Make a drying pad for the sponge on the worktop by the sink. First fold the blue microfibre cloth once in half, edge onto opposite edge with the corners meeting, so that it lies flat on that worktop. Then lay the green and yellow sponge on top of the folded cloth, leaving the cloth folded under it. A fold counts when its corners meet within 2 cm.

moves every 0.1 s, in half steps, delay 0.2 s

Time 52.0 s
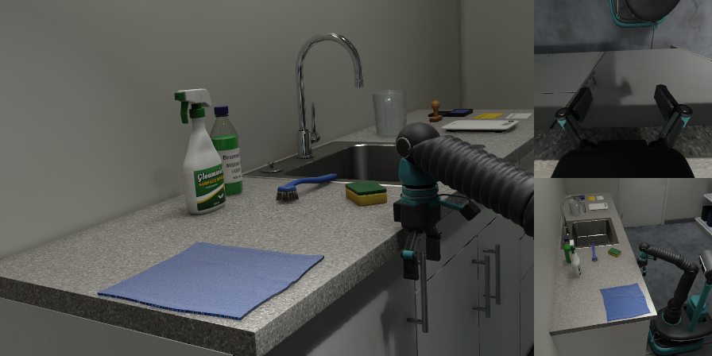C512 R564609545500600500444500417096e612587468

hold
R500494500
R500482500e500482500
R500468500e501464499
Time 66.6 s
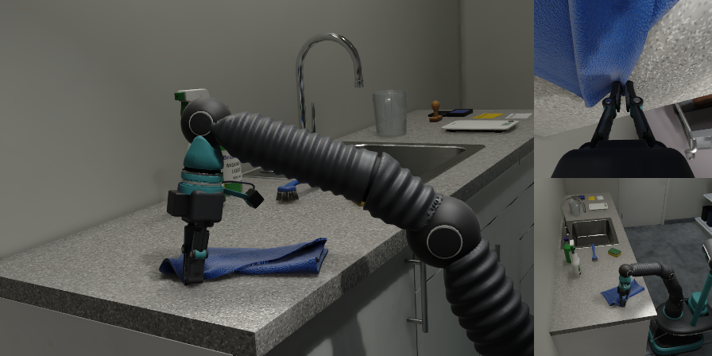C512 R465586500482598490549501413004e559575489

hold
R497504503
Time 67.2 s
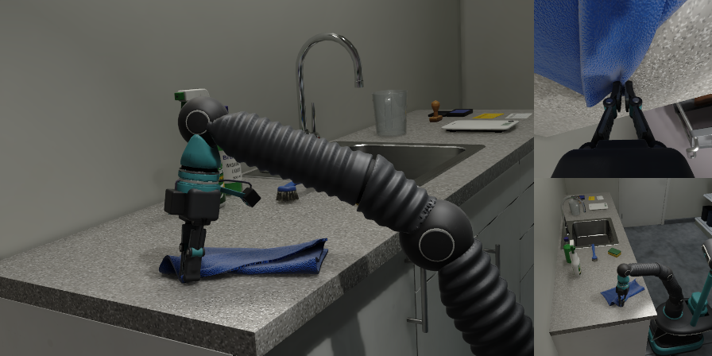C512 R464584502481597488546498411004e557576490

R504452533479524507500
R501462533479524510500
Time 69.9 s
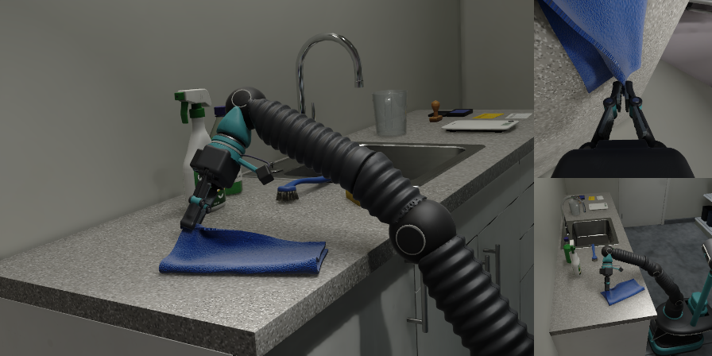C512 R462576534453575454478439424004e558581512

R493528527496502504522
R496516516
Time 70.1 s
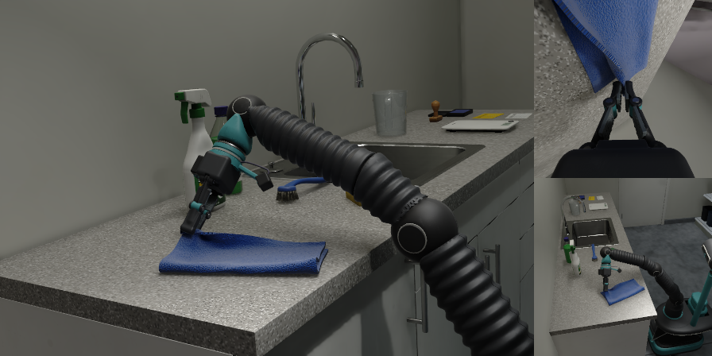C512 R461579537452574453478437425004e559581514

hold
hold
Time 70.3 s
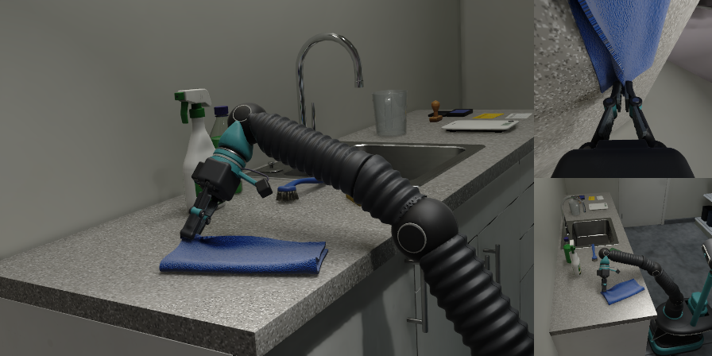C512 R461582539450572452478436426004e559581514

hold
hold
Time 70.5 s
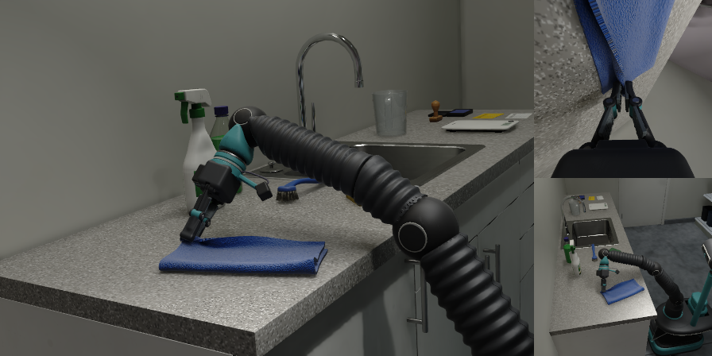C512 R461582539450572452478436426008e559581514

hold
hold
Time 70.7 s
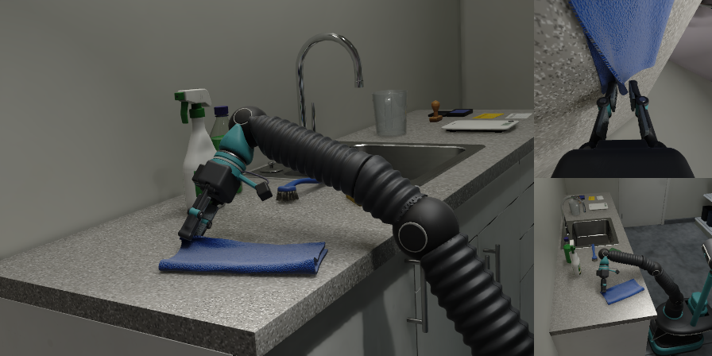C512 R461582539450572452478436426026e559581514

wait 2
R514476514500500503514
R531454528501502501529
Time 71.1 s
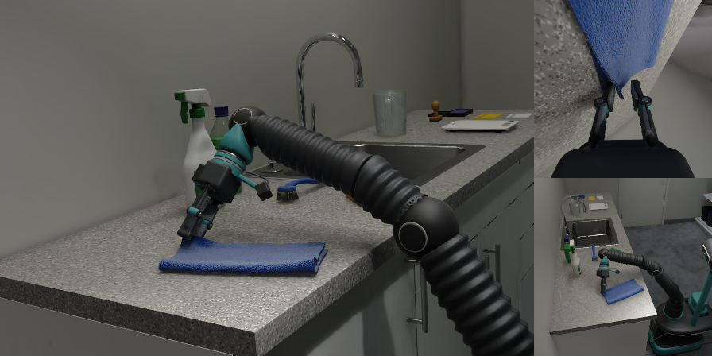C512 R461582539450572452478436426026e559581514

R551456543503510494500
R565470551504518487540
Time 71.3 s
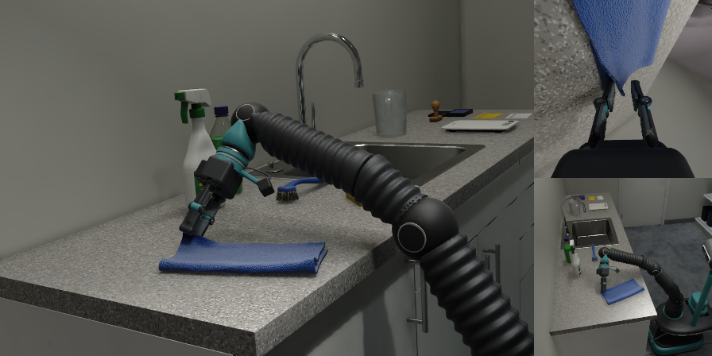C512 R464577542449572453479436426026e559582516

R580476558507524482540
R586484561509528480540
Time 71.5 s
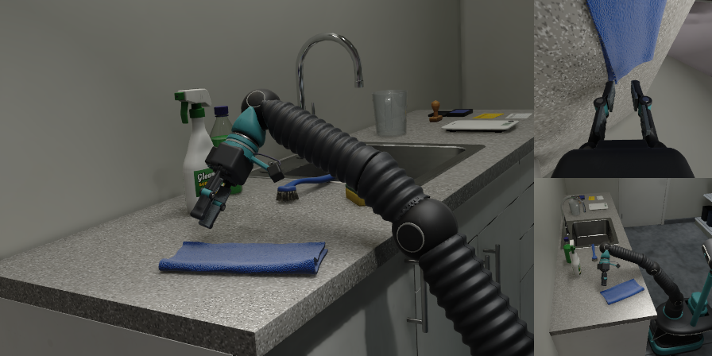C512 R471574548450575457471438427037e561581518

R590488563510530482528
R590490563511530480515
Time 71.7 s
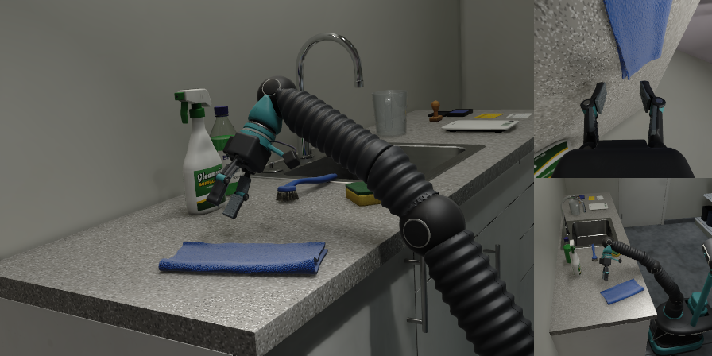C512 R480572554451580464459443429074e565580519

R589494564510530479500
R589498564510530479500
